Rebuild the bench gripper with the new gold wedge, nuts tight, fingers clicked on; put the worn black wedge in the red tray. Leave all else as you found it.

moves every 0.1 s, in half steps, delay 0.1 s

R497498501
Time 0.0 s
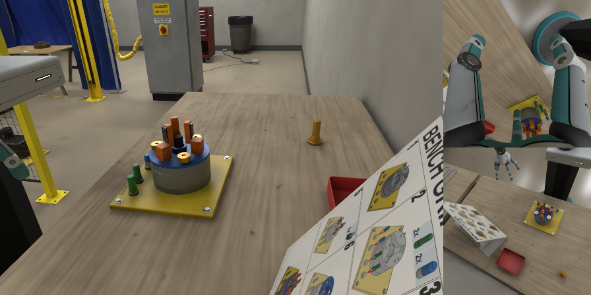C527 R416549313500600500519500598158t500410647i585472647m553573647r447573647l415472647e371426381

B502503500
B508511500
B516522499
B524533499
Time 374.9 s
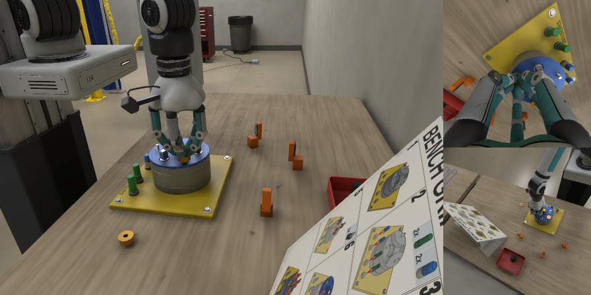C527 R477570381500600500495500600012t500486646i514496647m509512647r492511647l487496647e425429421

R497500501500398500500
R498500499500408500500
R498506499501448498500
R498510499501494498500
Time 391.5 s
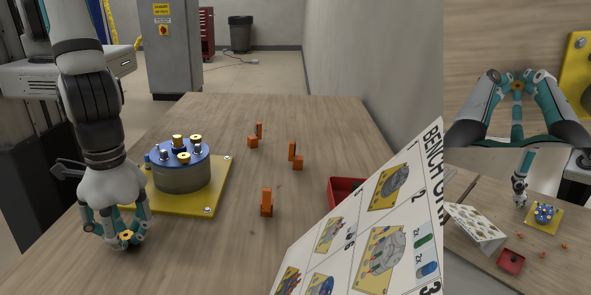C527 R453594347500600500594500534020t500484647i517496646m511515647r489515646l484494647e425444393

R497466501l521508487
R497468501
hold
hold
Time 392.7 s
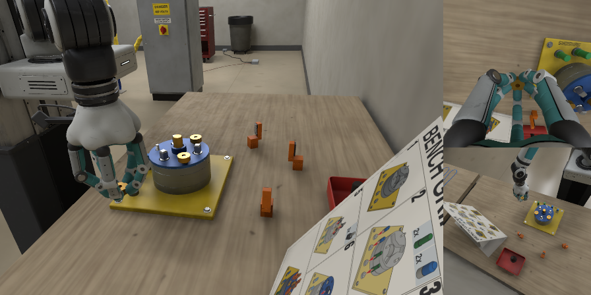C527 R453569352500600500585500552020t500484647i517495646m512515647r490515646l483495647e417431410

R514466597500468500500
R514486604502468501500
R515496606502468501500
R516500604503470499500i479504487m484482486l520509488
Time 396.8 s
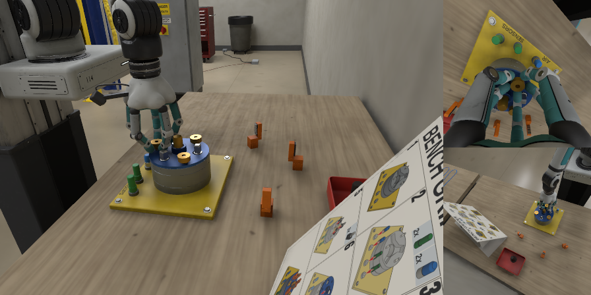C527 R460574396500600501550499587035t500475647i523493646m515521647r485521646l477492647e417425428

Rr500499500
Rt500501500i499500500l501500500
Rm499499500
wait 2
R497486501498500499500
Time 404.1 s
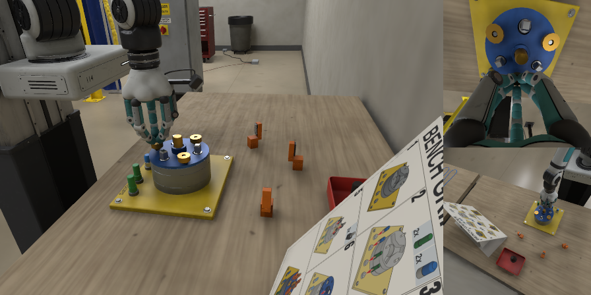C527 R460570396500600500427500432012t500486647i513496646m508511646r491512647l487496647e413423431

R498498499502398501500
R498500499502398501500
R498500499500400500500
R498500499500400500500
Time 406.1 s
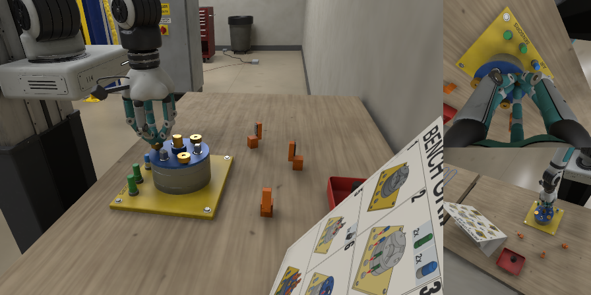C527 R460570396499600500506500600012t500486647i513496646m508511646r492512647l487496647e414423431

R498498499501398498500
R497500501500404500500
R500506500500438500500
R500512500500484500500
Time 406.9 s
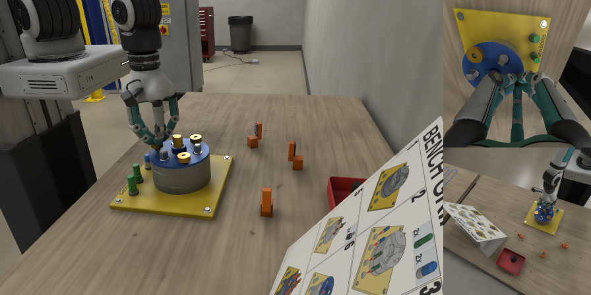C527 R460570396500600500470500595011t500486647i514496647m509511646r493512646l488496646e414424430

R498510499499604502500l498499501
R498510499499602502500r498500501
R498510499500602500500m499502501
R496510499500604500500
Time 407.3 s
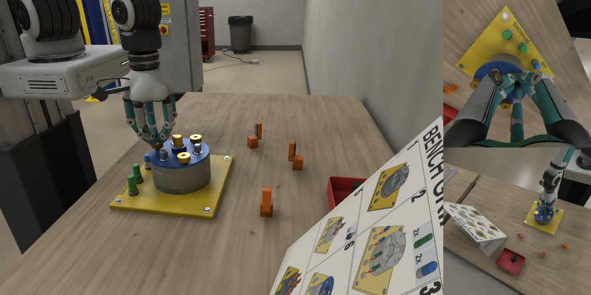C527 R460570396500600500545500589011t500486647i514496647m509510646r493511646l487496646e414424430

R497510497499604502500
R499510497501604503500m499503501r498500501
R498510499502604501500
R496510499500604500500
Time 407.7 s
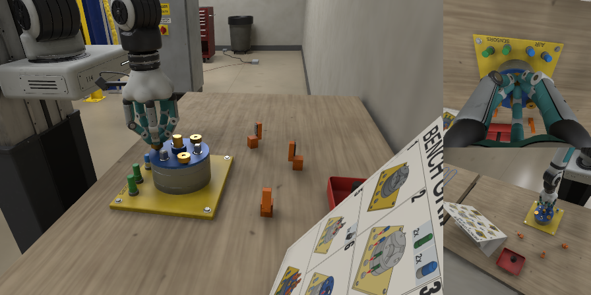C527 R460570396500600500595500531010t500486647i514496647m509510646r493511646l488496646e414424430

R496510499499604502500m499504502r497501502l497499502
R496508499501604503500
R496510499502604501500
R496510499502604501500
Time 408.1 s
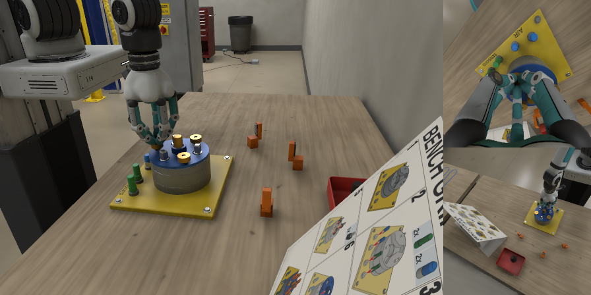C527 R460570396500600500593500464010t500486647i514496647m508510646r493511646l487496646e414424430

R496510499502602501500m499505502r496502502
R496510499501602503500l496500502
R496510500499604502500m499506502
R496510500500604500500
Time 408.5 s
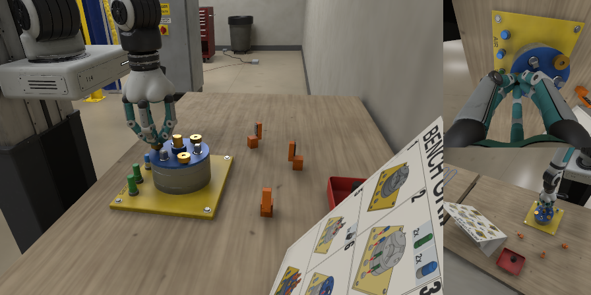C527 R460570396500600500533500406010t500486647i514495647m508510646r493510646l487495646e414424430

R496510500502604501500
R496510499502604501500m499506502r496502502
R496510499500604500500m500506502
R496510500500604500500r496503502l496500502
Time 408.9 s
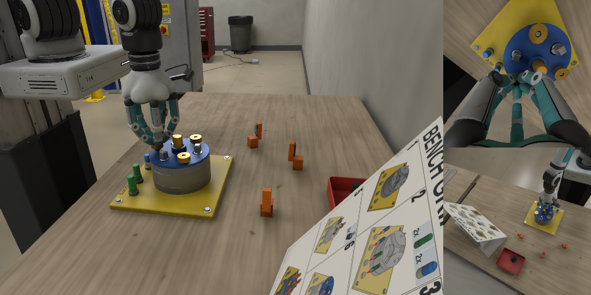C527 R460570396500600500457500410010t500486647i514496647m507511646r492510646l487495646e414424430

R497510501500604500500r496503502
R497510501500604500500
R496510500500602500500m502505502
R496510500501602498500
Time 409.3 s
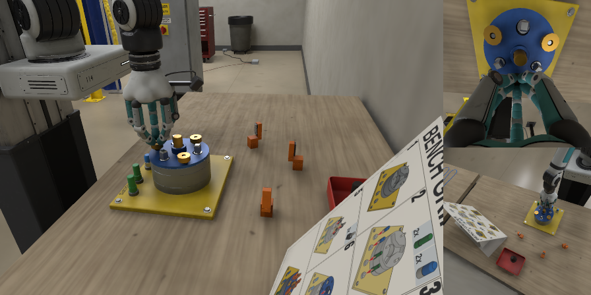C527 R460570396500600500406500467012t500486647i514496647m507512646r492511646l487496646e414424430

R496510500500604500500
R497510501500598500500l496499503
R497510501500560500500m503504503
R497510501500522500500
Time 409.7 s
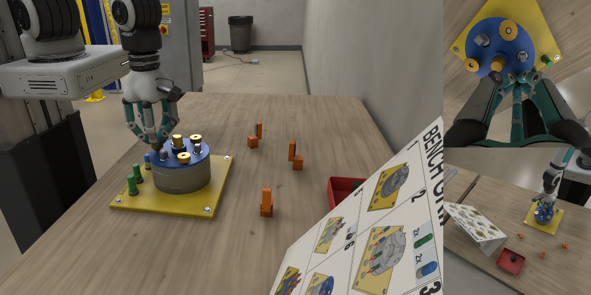C527 R460570396500600500405500531012t500486647i514496647m507513646r492511646l487496646e414424430

Rm503503502
Rm500497499l496498503
Rm499496498
R496502499m499496498r495502502
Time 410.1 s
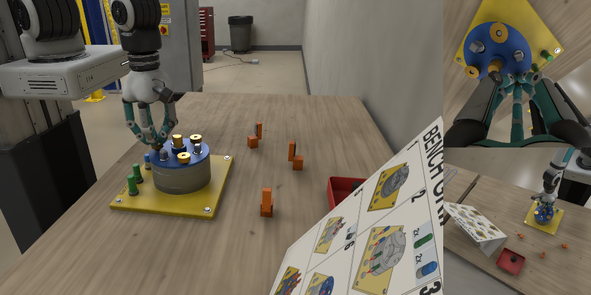C527 R460570396500600500408500540014t500486647i514496647m509515649r492512646l487497646e414424430

R496498499499494502500l495497503
R498498499500458500500r499501501
R499498502500420500500r503499499l496498501
R497500501500404500500
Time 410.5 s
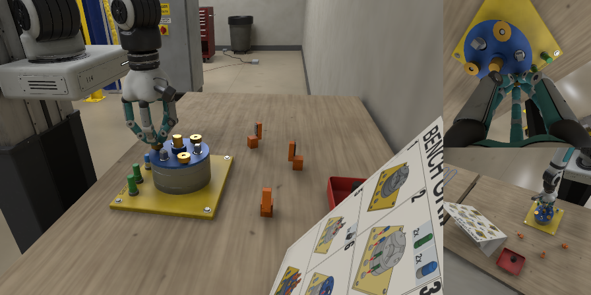C527 R460570396500600500402500518015t500486647i514496647m509512647r488513648l485494648e414423431

R498500499500400500500l501501499
R498498499500398500500l503502498
R500498500500398500500r501499499
R498500499500400500500
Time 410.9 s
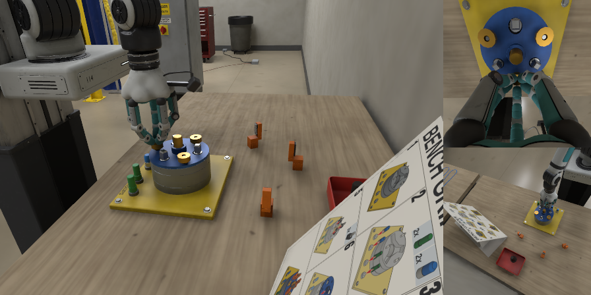C527 R460570396500600500412500452013t500486647i514496647m509512647r491512647l484495648e414423431

R498500499500400500500
R498500499500400500500
R498500499500400500500
R498500499502398501500
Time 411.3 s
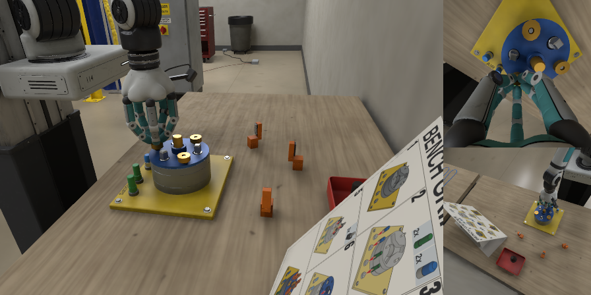C527 R460570396500600499480499402012t500486647i514496647m509512647r492511646l486496647e414423431

R498498499502398501500
R500498500500400500500
R500500500500400500500
R498500499500400500500
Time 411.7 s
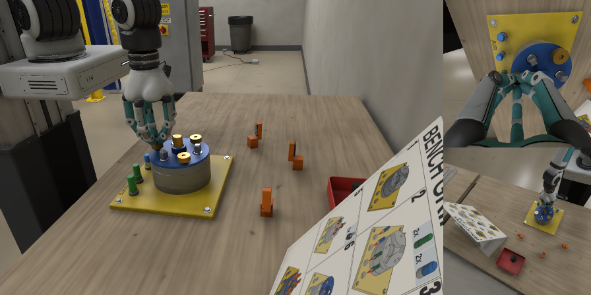C527 R460570396500600500555500417012t500486647i514496647m509512647r492511646l486496647e414423431

R498500499500400500500
R498498499500398500500
R498498499500398500500
R498500499500400500500
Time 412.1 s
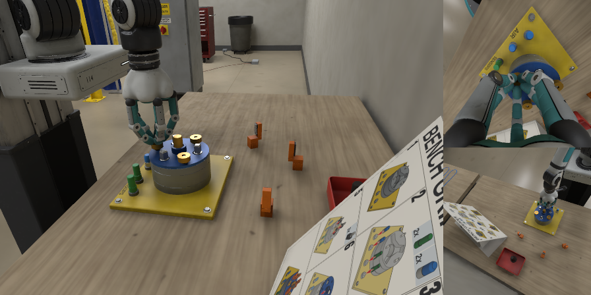C527 R460570396500600500595500470012t500486647i514496647m509512647r492511646l486496647e414423431

R498500499500400500500
R500500500502400501500
R500498500500400500500
R498498499500398500500
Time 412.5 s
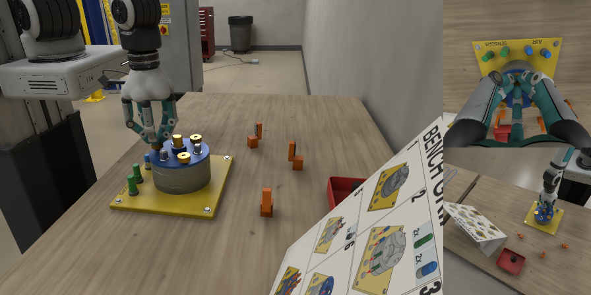C527 R460570396500600500589500546012t500486647i514496647m509512647r492511646l486496647e414424430

R498500499500398500500
R498500499500400500500
R498498499500400500500
R498498499500400500500
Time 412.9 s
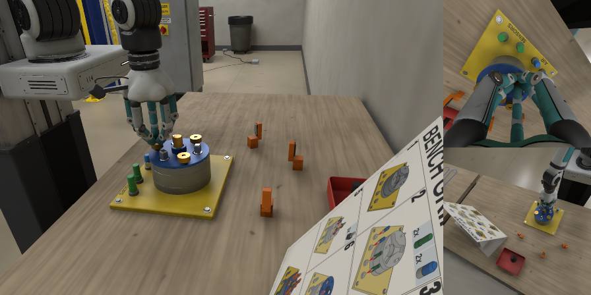C527 R460570396500600500522500598012t500486647i514496647m509512647r492511646l486496647e414423431

R498500499500400500500
R498500499500398500500
R500500500500408500500
R500506500501446498500
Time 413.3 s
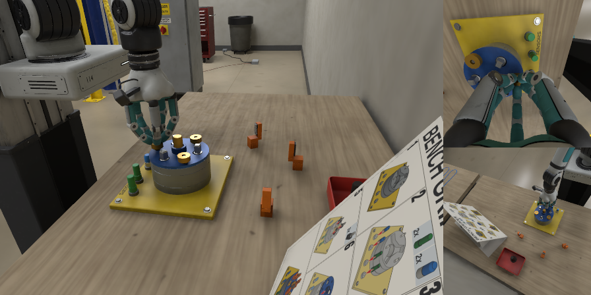C527 R460570396500600500455500589012t500486647i514496647m509512647r492511646l486496647e414423430

R498512499501494498500
R496510500500546500500
R497510501502586501500
R497510501502600501500l501499500
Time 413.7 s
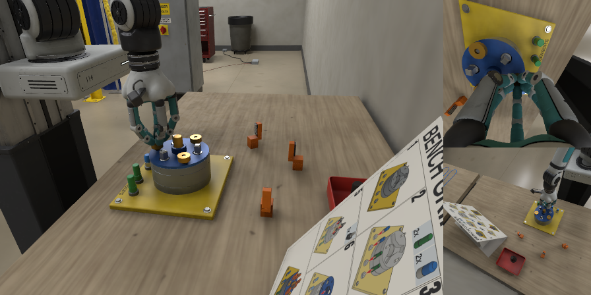C527 R460570396500600500448501585012t500486647i513495646m508511646r492511646l486496646e414424430

R497510501499604502500
R497510501499604502500
R497510501502604501500m499501501
R498510499502604501500r499500501l502498501
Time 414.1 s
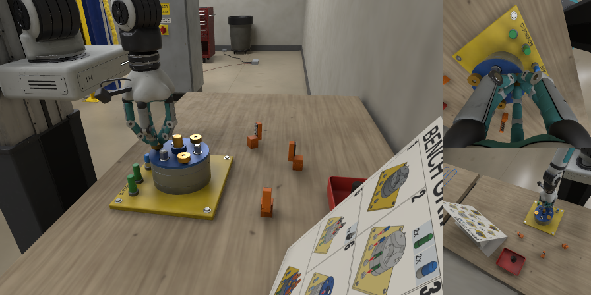C527 R460571396500600500531500595011t500486647i513495646m509511646r492511646l486496646e414424430

R498510499500604500500
R498510499500604500500
R497510501500604500500
R497510501500602500500m498502500
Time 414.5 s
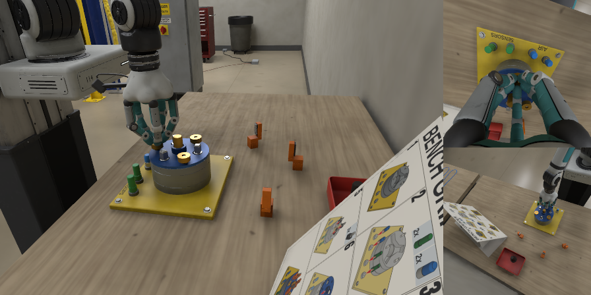C527 R460570396500600500589500546011t500486647i513496647m509511647r492511647l488496647e414424430

R497510501502602501500i500501500l500499500
R498510499502604501500r500501500
R498510499502604501500
R498510499500604500500
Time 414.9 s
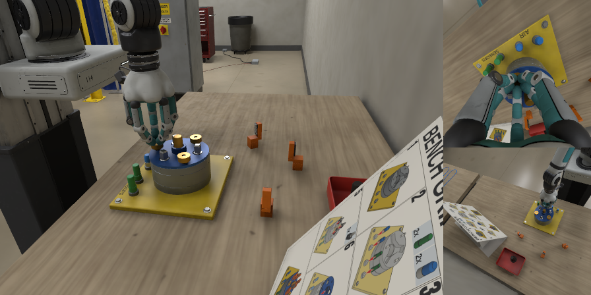C527 R460571396500600500598500480011t500486647i514495646m508511646r492511646l488496647e414424430

R498510499500604500500
R500510500500604500500l499499500
R500510500500604500500m500501501r499501501
R498510499500604500500i500502501
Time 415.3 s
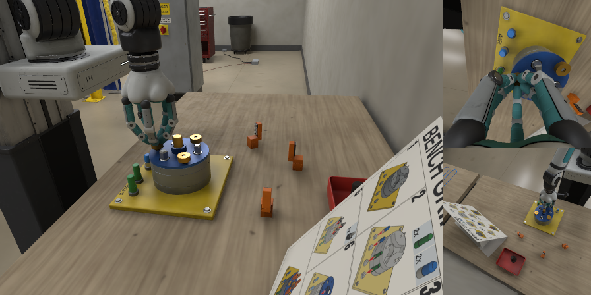C527 R460571396500600500555500417011t500486647i513495646m507511646r492511646l487496646e414424430

R498510499500604500500
R498510499502604501500l500499501
R498510499502604501500m501502501r500502501
R496510499500604500500m502502501
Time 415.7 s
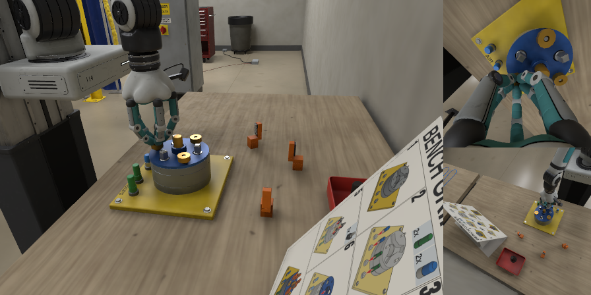C527 R460571396500600500481500402011t500486647i512495646m507511646r491511646l487495646e414424430

R496510499500602500500
R496510499500602500500i502503501
R496510499500604500500r500502501
R496510499502604501500
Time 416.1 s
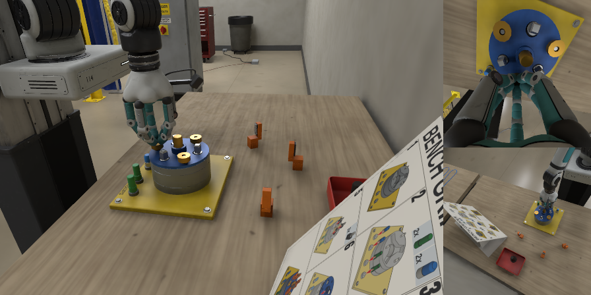C527 R460571396501600500412500452011t500486647i512495647m507512646r491511646l487496647e414424430

R496510499502604501500m502501502
R496510499499604502500
R496510499499590502500i503503501
R498510499500552500500m503502501r500503501
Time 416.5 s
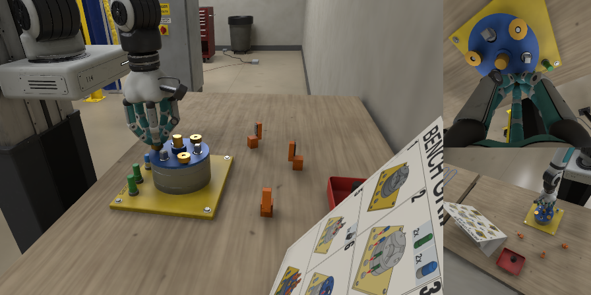C527 R460571396500600500402500518011t500486647i512496647m507511647r492511647l487496647e414424430

hold
hold
R496504499i503501501m503502501r500502501
R496498499502496501500
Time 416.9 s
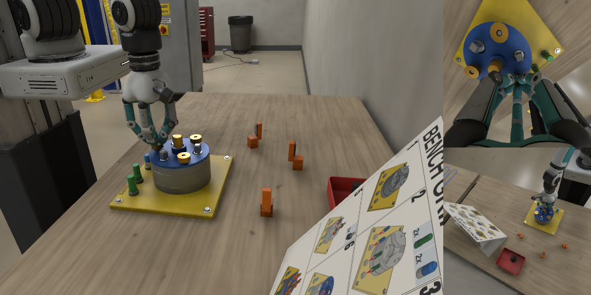C527 R460571396500600500408500539012t500486647i513497647m508512647r492512647l487496647e414424430

R496496499502460501500
R498498499500420500500i501499500m499499500r500499500
R500500500498402499500i499498500l500501500
R498500499500398500500i498498499r500498499
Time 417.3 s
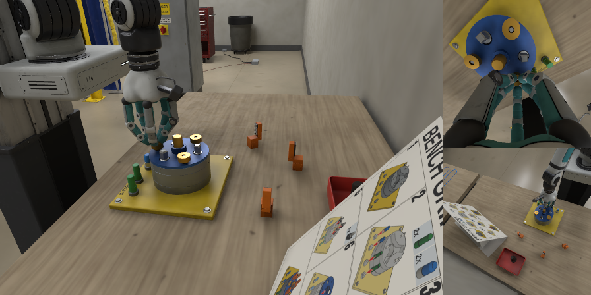C527 R460570396500600500400500499014t500486647i515497647m510513647r492513647l487495647e414424430

R498498499500400500500m499499499
R498498499500400500500
R497500501500398500500
R498500499500400500500
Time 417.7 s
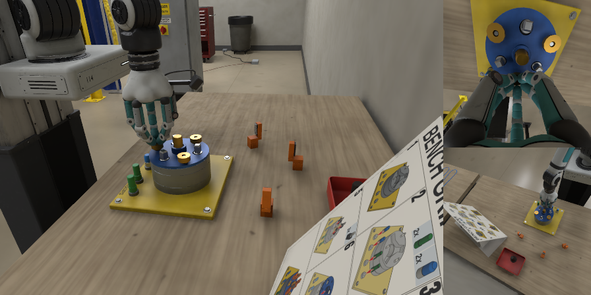C527 R460570396500600500423500436012t500486647i513496646m508511647r492511646l487496647e414424430

R500500500500400500500
R500498500502398501500
R498498499502400501500
R498500499501400498500
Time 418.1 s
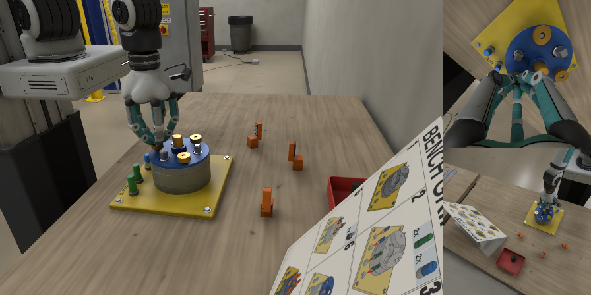C527 R460570396499600500500500400011t500486647i513496646m508511646r492511646l487496647e414424430

R498500499501398498500
R498500499500400500500
R498500499500400500500
R498500499500398500500
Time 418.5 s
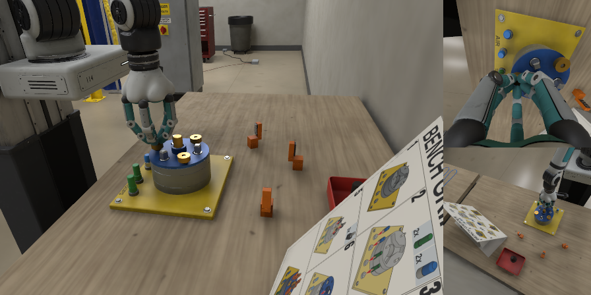C527 R460570396500600500570500429011t500486647i513496646m508511646r492511646l487496647e414424430

R498498499500398500500
R500498500500400500500
R500500500500400500500
R498500499500400500500
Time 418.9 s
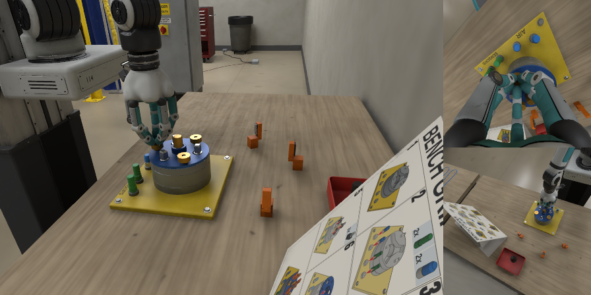C527 R460570396500600500600500499011t500486647i513496646m508511646r492511646l487496647e414424430

R498498499500400500500
R498498499500398500500
R498500499500398500500
R498500499500400500500
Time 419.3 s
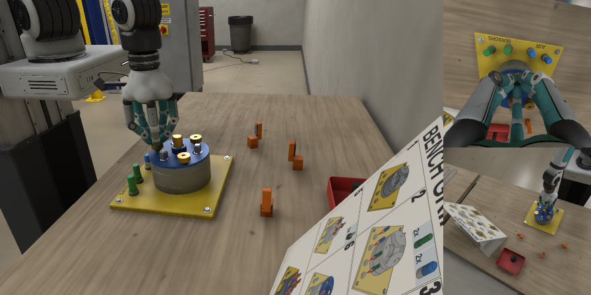C527 R460570396500600500578500562011t500486647i513496646m508511646r492511646l487496647e414424430

R500500500500400500500
R500498500501400498500
R498498499501400498500
R496500500500398500500
